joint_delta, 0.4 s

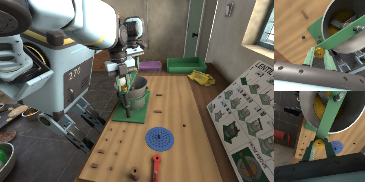R joints 149 30 -117 123 -69 68 139, 385 -113 1004, 1 0 -100, 84 55 1, 28. L joints 122 36 -87 124 -81 92 -140, 385 117 1004, 0 0 -100, -74 -67 0, 28. Torso joints 423. Base. Camera 555 -554 1265, -21 83 -52, 98 20 -9

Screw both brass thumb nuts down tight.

R519491477499513482716514 L485500516501495513283513 B500500500
